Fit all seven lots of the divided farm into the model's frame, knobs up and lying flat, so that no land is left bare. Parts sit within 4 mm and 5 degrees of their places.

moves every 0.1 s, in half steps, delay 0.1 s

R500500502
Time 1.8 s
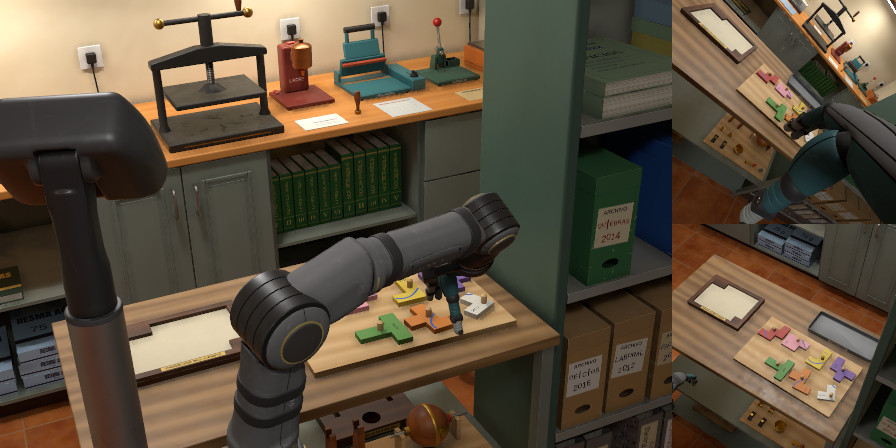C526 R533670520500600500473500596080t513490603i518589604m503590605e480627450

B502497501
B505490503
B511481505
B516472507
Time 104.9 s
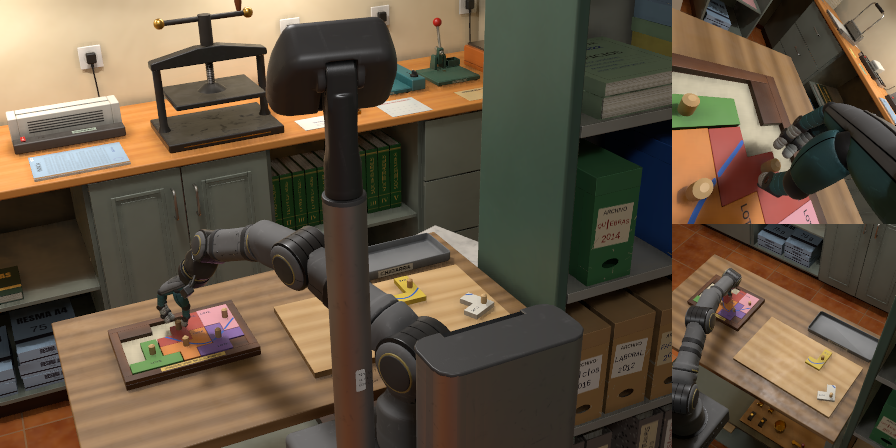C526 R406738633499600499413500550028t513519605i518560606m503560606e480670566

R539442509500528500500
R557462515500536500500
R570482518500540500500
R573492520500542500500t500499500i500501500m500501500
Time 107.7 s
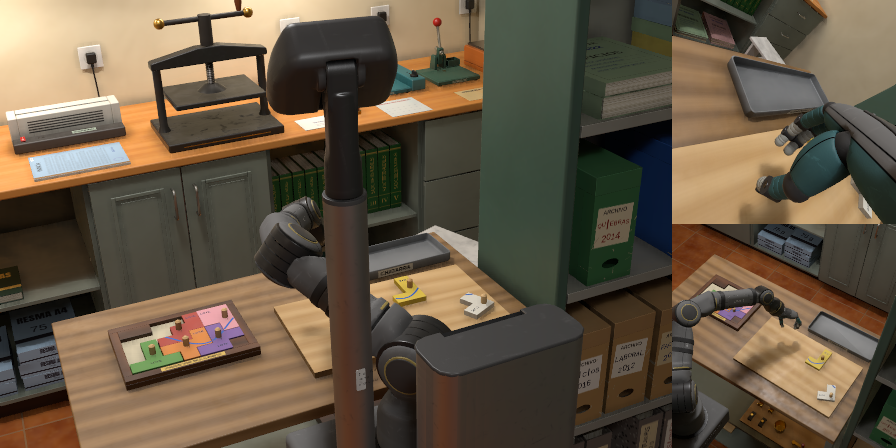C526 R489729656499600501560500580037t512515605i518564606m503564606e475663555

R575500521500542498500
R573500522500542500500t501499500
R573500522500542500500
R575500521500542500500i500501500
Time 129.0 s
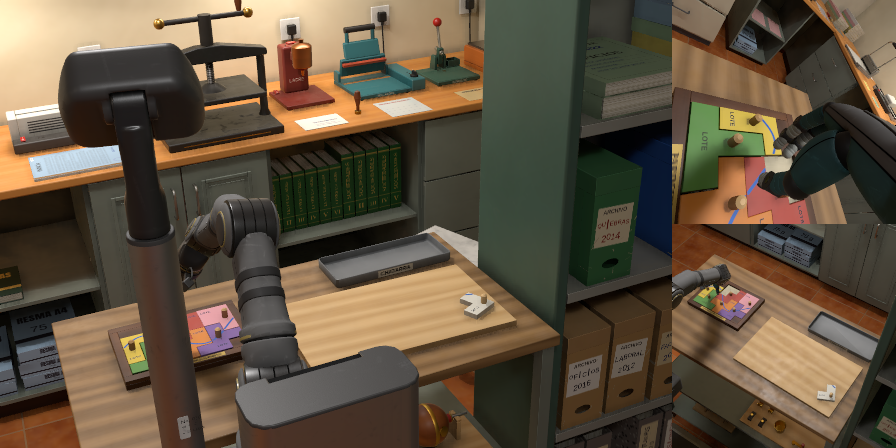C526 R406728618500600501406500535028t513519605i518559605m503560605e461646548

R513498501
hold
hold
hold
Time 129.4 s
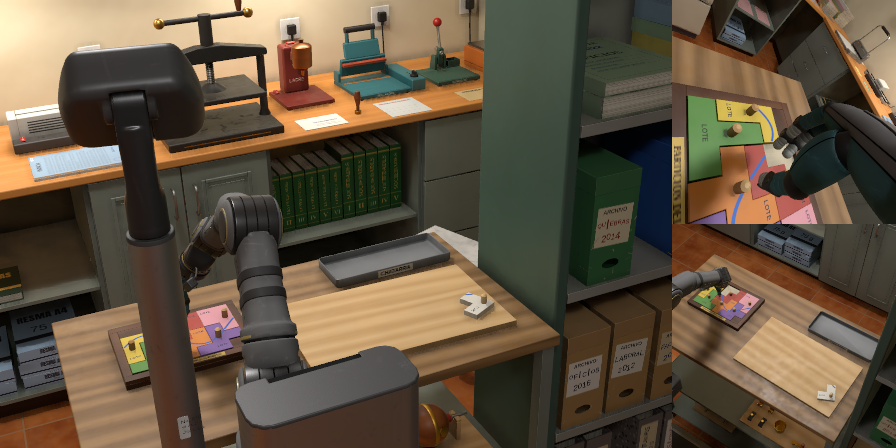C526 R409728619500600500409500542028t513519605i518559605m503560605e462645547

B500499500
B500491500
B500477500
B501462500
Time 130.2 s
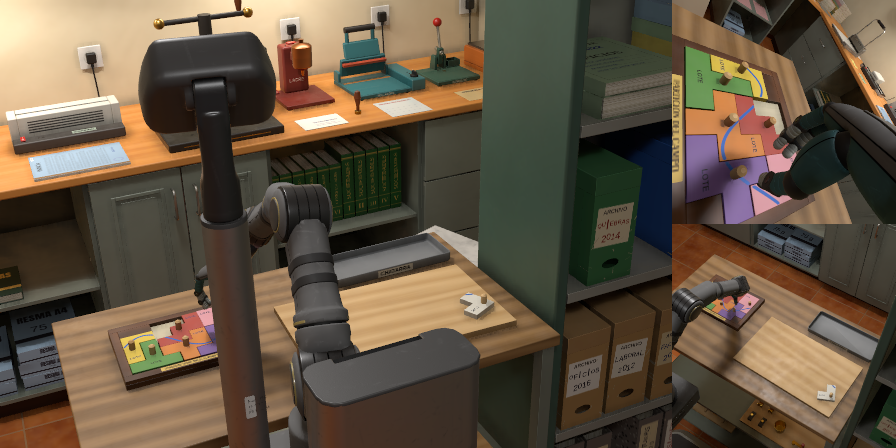C526 R431728628500600500409500542028t513519605i518559605m503560605e481645555

B500465500
B500480500
hold
hold
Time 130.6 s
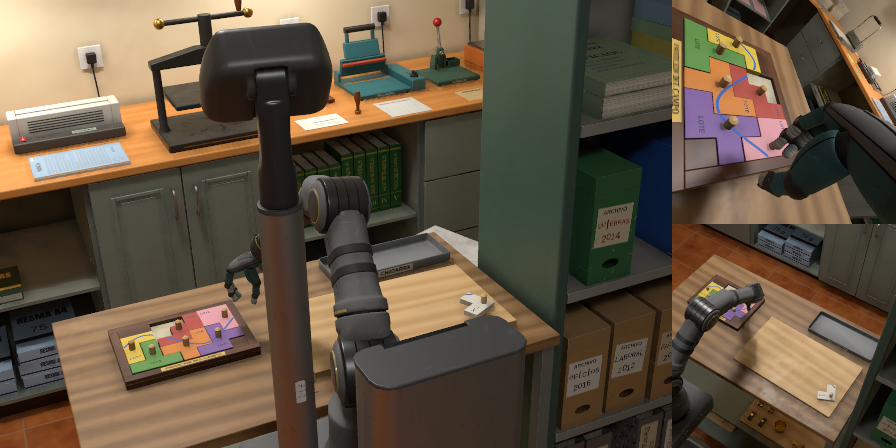C526 R443728634500600500409500542028t513519605i518559605m503560605e495645562

hold
hold
hold
hold
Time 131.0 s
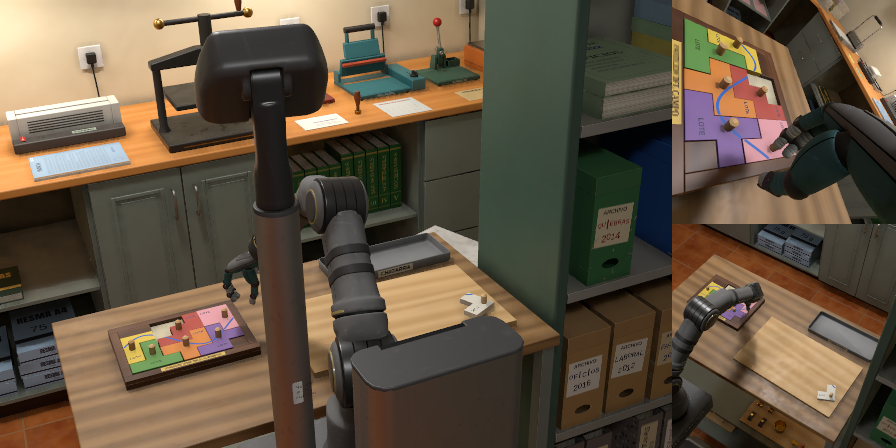C526 R443728633500600500409500542028t513519605i518559605m503560605e495645562

hold
R511500502500506500500
R523498503500516500500i500501500
R538498505500526500500
R550498504500534500500t500499500m500501500
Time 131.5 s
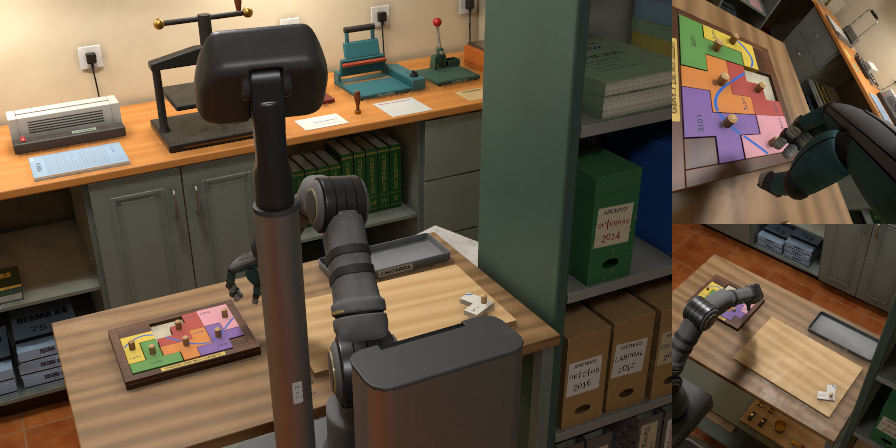C526 R445728634500600500411500546028t513519605i518560605m503560605e495644561

R557500507500540500500
R561500506500542500500
R563500507500542500500
R561500506500542500500i500501500
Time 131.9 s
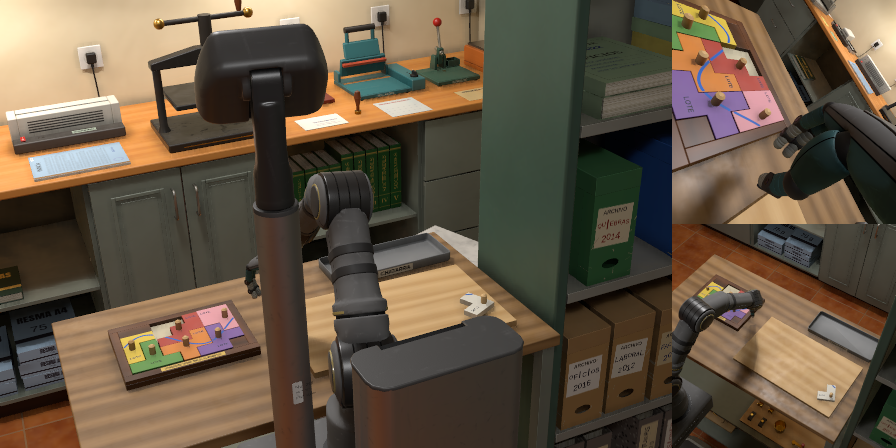C526 R454728635500600500424500565029t513518605i518560605m503560605e497640557

R561500506500542500500
R559500504500542500500t500499500m500501500
R561500506500542500500
R561500506500542500500
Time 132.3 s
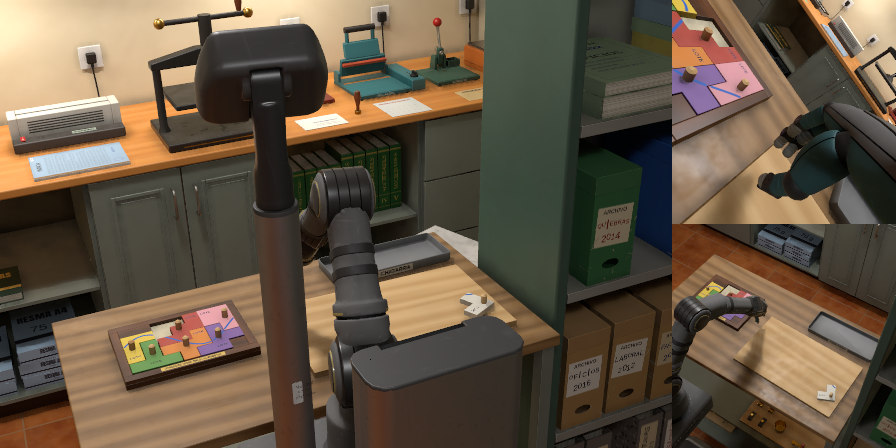C526 R464728636499600500443499582030t512518605i518561605m503561605e498637554

R561500506500542500500
R561500506500542498500
R559500506500542498500
R559500506500542498500t500499500i500501500m500501500
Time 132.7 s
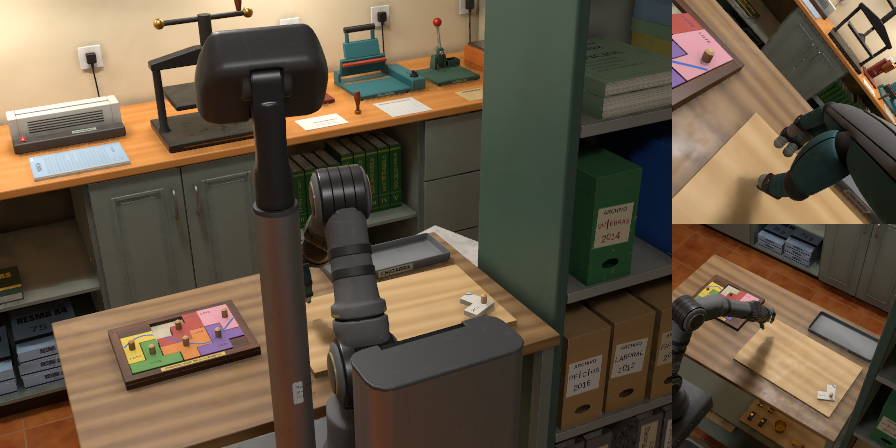C526 R475728637500600500465500594031t512518605i518561605m503561605e497636551

R559500506500542500500
R559498506500542500500
R559498506500542500500
R560500508500542498500t500499500
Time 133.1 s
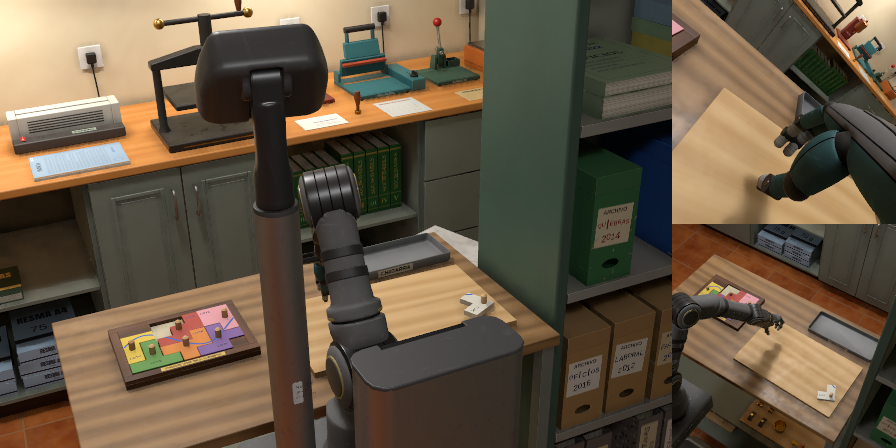C526 R485728638499600500490500599032t512517605i518562605m503562605e492635549

R562502508500542498500
R562502508500542498500i500501500m500501500
R561500506500542500500
R561500506502542500500
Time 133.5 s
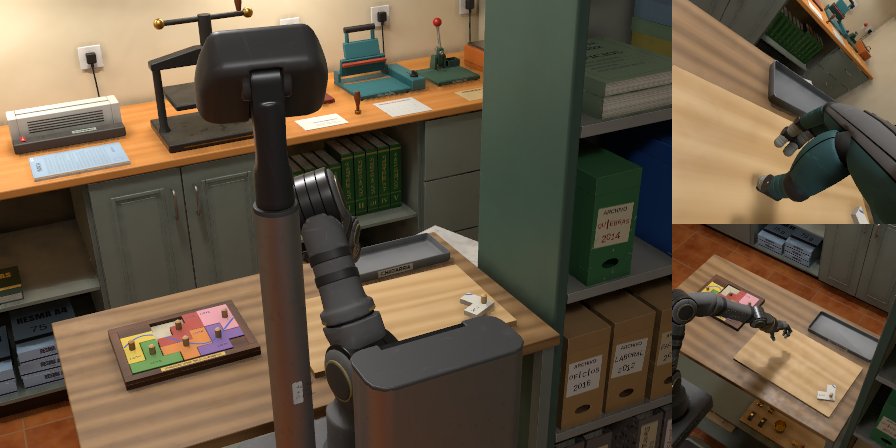C526 R495728639500600500515500599034t512516605i518562606m503563605e486637549

R561500506502542500500
R562500508500542498500t500499500
R562500508500542498500
R559500506500542498500i500501500
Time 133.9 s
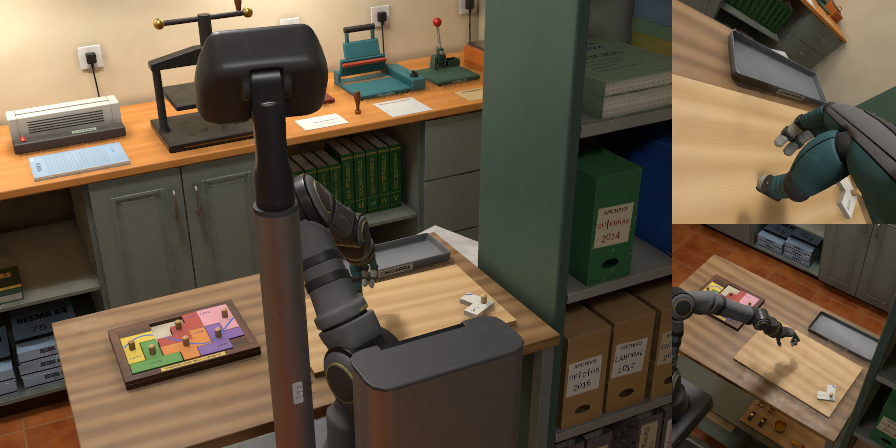C526 R506728640500600500539500592034t512516605i518563606m503563605e480640550

R559500506500542500500
R561498506500542500500t501499500m500501500
R561498506502542500500
R561498506501542498500
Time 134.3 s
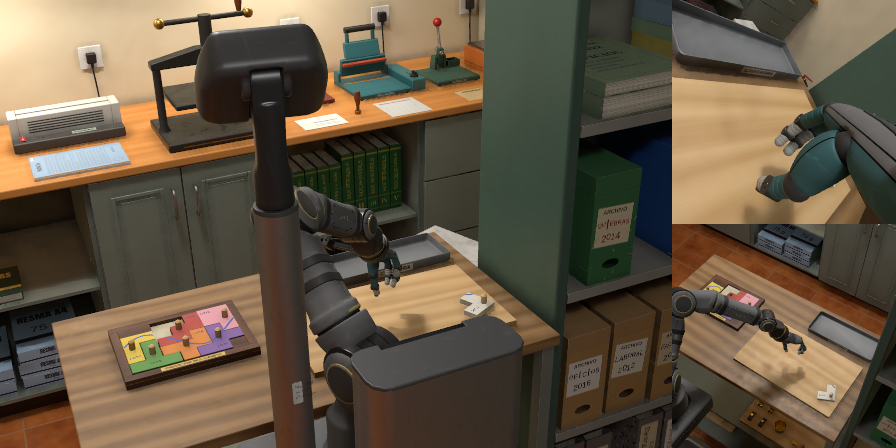C526 R516728641499600500561500579036t512515605i518564606m503564605e474646554

R561500506500542498500t500499500
R562500508500542500500i500501500
R562500508500542500500e492550537
R561500506500542500500m500501500
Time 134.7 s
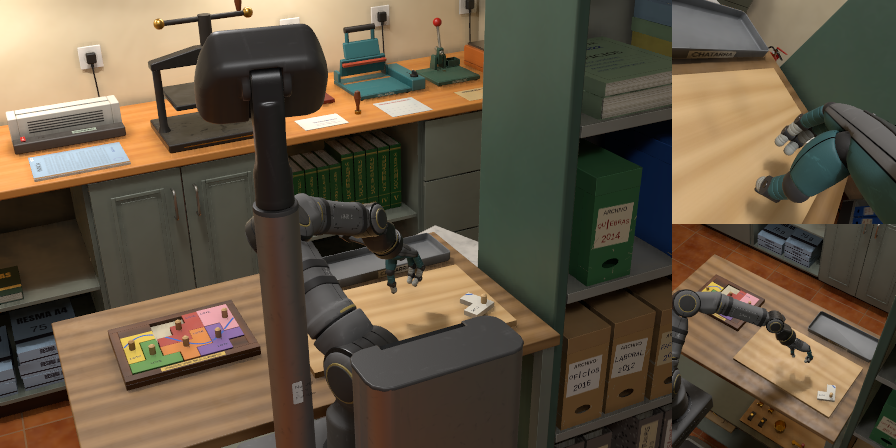C526 R526728642500600500579500562037t513514605i518564606m503564605e471653559

R561500506500542498500
R561500506500542500500t500499500
R562500508500540500500
R562500508500540500500i500501500
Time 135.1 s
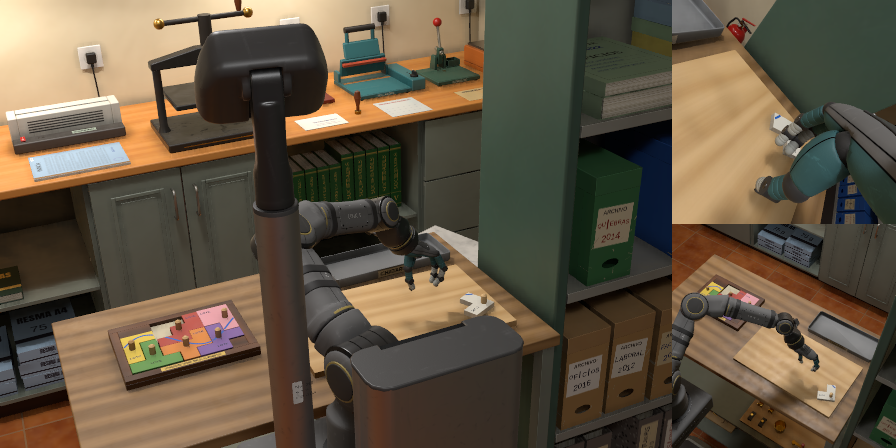C526 R537728643500600500592500540038t513514605i518565606m503565605e472661565

R561500506500542500500
R561500506500542500500t500499500m500501500
R561500506500542500500
R559500506500542498500
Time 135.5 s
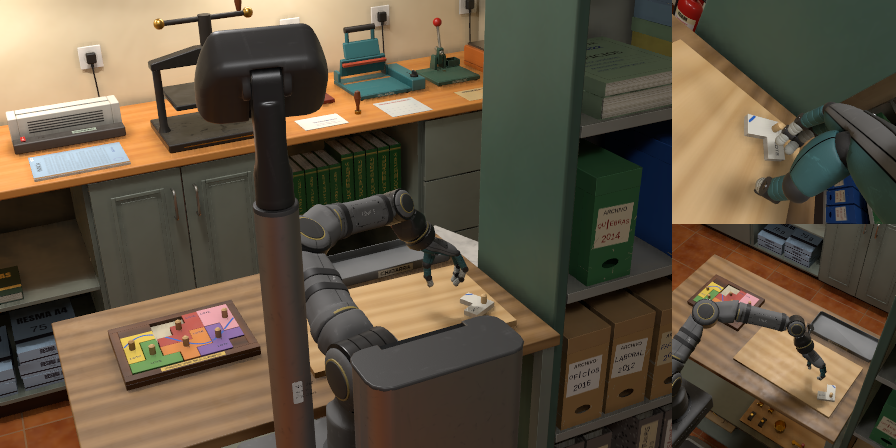C526 R547728644500600500599500516039t513513605i518565606m503565605e478668572

R559500506500542498500
R559500506502542500500i500501500
R562506510502538500500
R562512512500534500500t500499500m500501500
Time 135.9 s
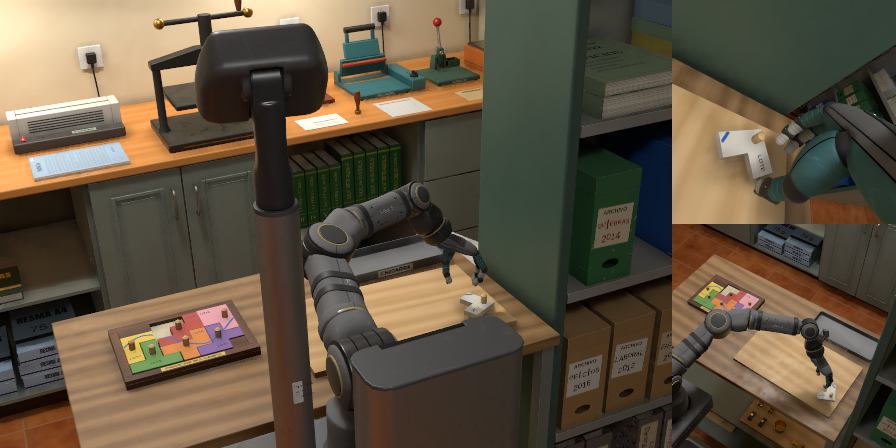C526 R558728645500600500600500491040t513513605i518566606m503566605e488675578

R559520515500524500500
R549522515
R531516511
R516508506
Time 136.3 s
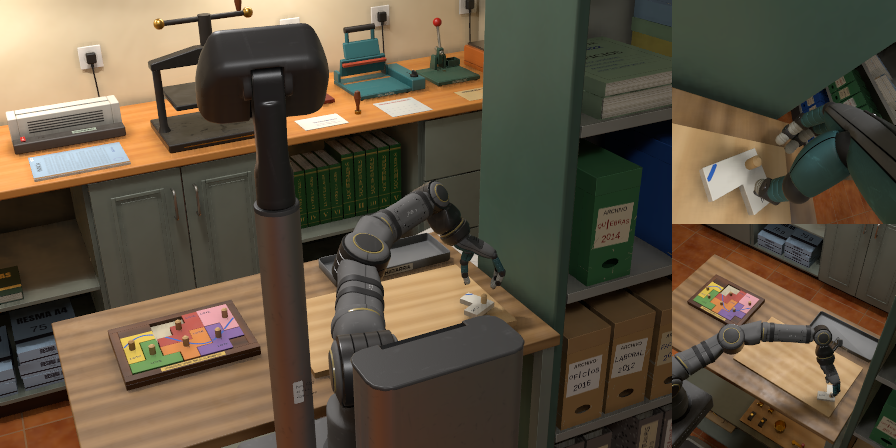C526 R567731648500600500597500478041t513512605i518566605m503567605e503682581

hold
hold
hold
R500504500t500501500i500499500m500499500
R500510502t500503500i500497500m500497500
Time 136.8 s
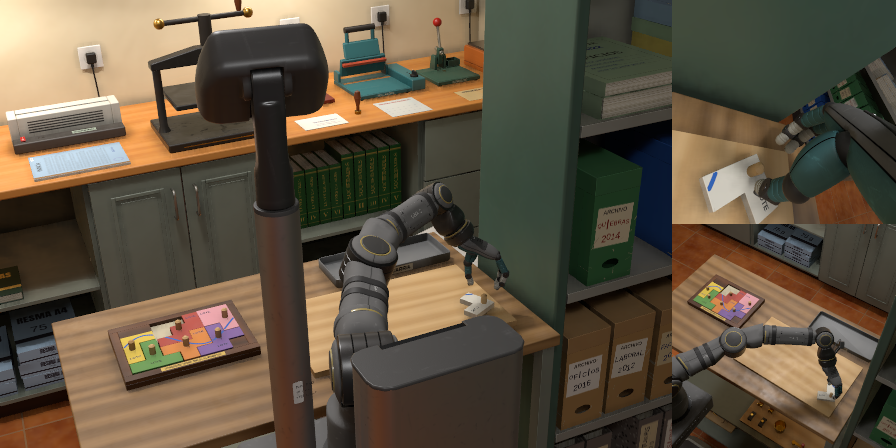C526 R569732648500600500597500478042t513512605i518566605m503567605e507683581

R500520502t500504500m500498500
R500528502t500507499i499496499m500498499
R500532500t500504500i500496500m500496500
R500534500i500497500m500498500
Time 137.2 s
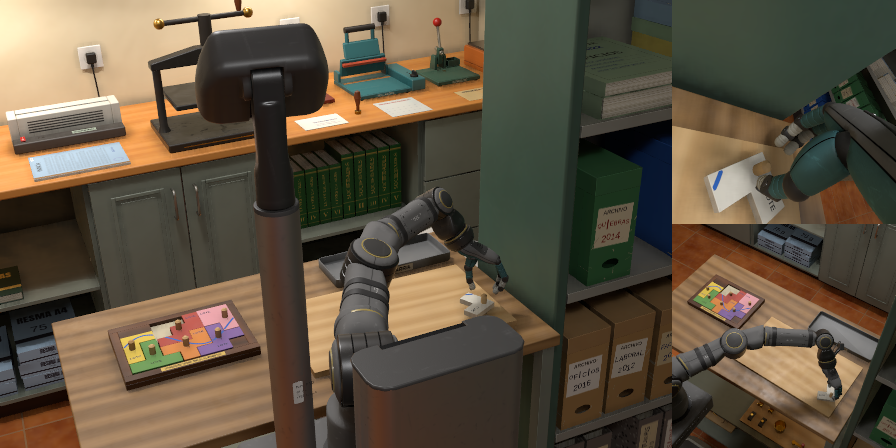C526 R569736649500600500598500478033t513517604i518562605m503564605e507684581

R500528500i500499500
R500522500t500501500i500499500m500499500
Rt500506499i500496500m500498500
R500506500t500501500i500499500m500499500
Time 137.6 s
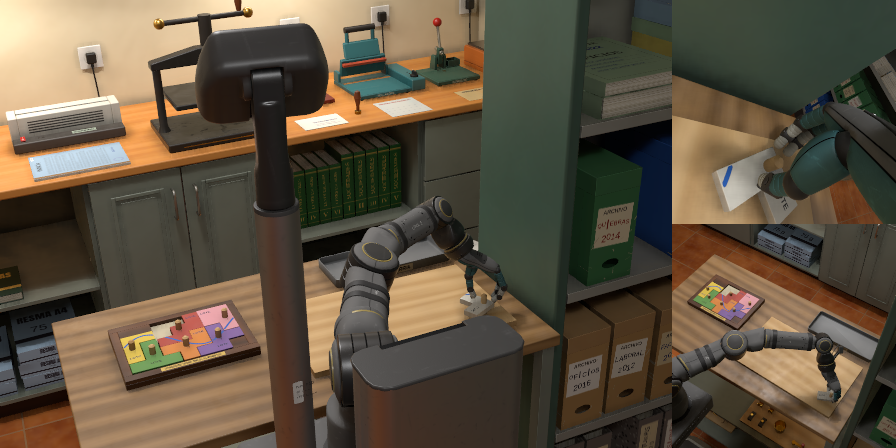C526 R569741649500600500598500478030t513518605i518560605m503562605e507687582

Rt500505499i500497499m500498499
Rt500501500i500498500m500497500
Rt500504500i500496500m500495500
hold
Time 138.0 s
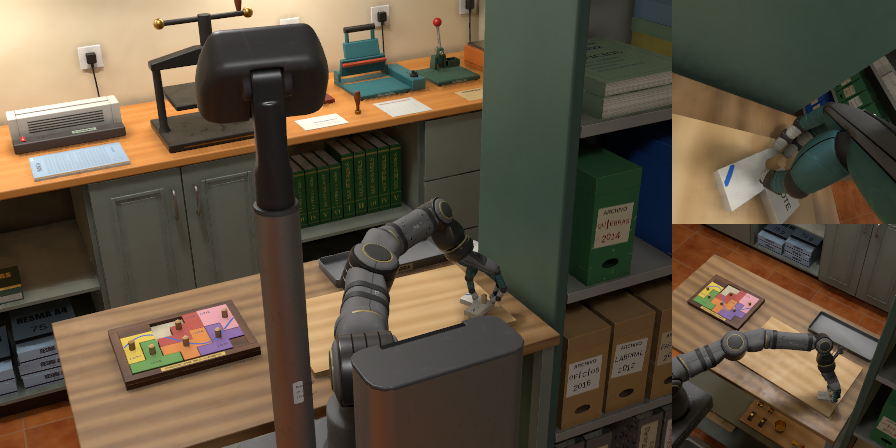C526 R569741649500600500598500478023t513522604i518557605m503559605e507687582

Rt500503500i500496500m500495500
Rt500503500i500496500m500495500
Rt500503500i500496500m500495500
Rt500503500i500496500m500495500
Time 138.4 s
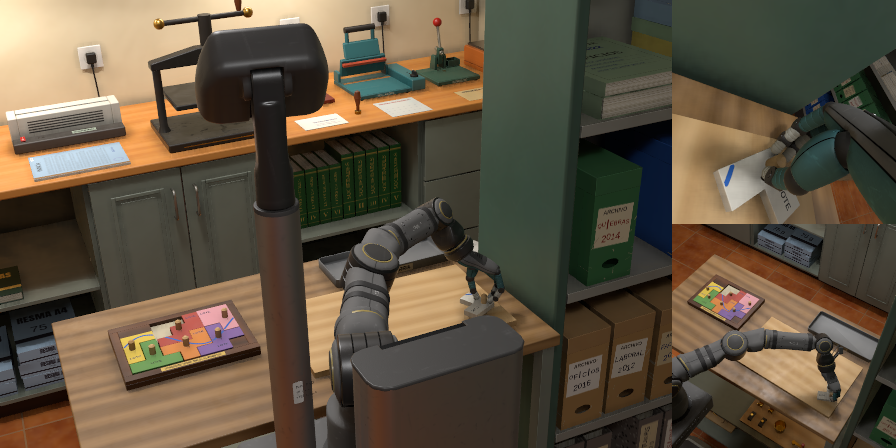C526 R569741649500600500598500478014t513526604i518552605m503553605e507687582

Rt500503500i500496500m500495500
Rt500504500
Rt499500500i500499500m501500500
Rt500504499i500498499m500499499
Rt500505498i500497499
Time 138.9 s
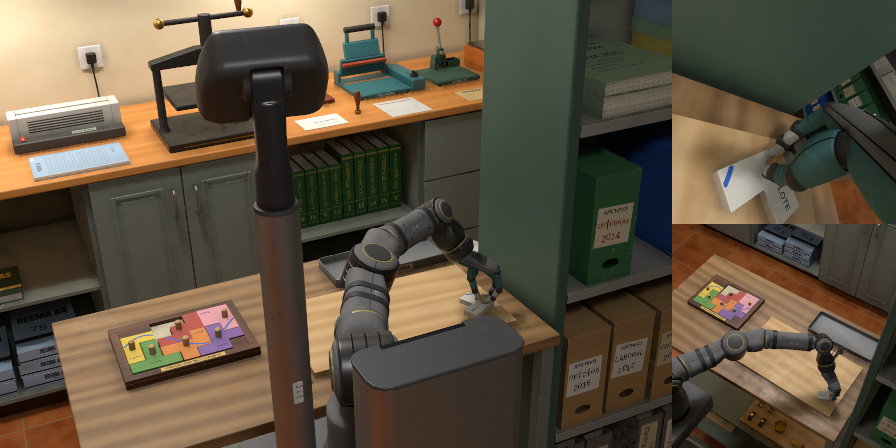C526 R569741649500600500598500478008t513528605i518549605m503549606e507687582

Rt500507498i500496499m500497499
Rt500505499
Rt500503499i499498499
hold
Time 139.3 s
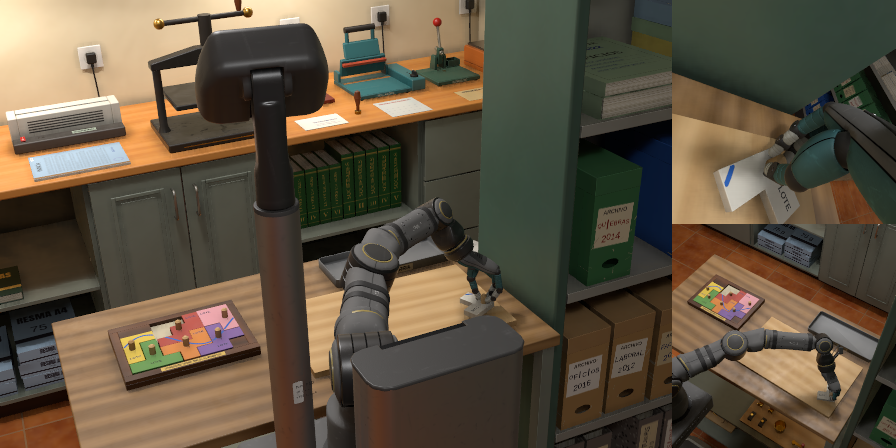C526 R569741649500600500598500478006t513530604i518548605m503549605e507687582

hold
R500496500
R500494500
R500490500
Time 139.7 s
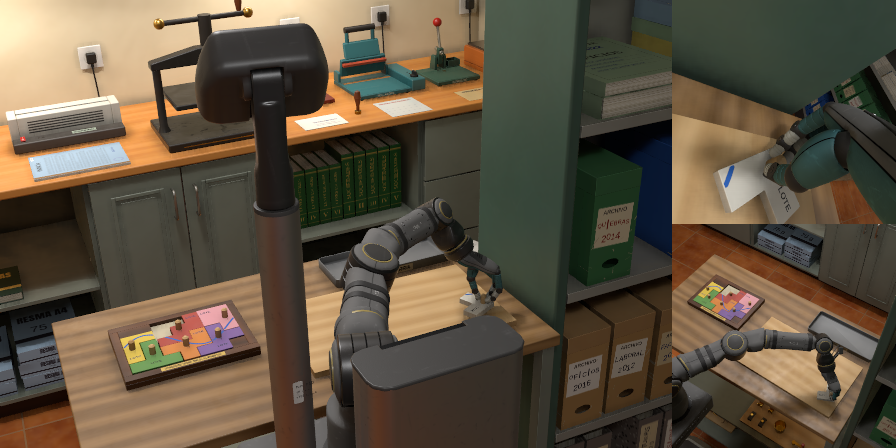C526 R569741649500600500598500478007t513529604i517548605m503549605e507687582

R500486500
R500484500
R500484500
R500486500
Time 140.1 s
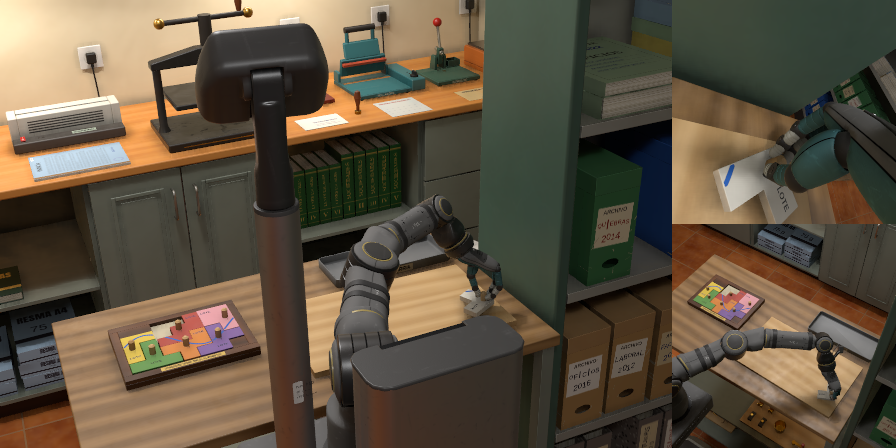C526 R569739649500600500598500478007t513529604i517548605m503549605e507686582

R500488498
hold
hold
R500498500
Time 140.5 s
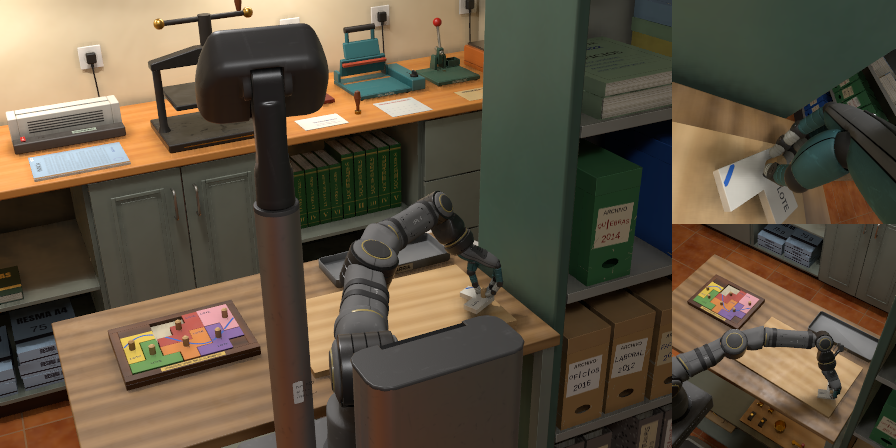C526 R569737649500600500598500478007t513529604i517548605m503549605e507685581

hold
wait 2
R500486500
R498470499
R485454497500496500500
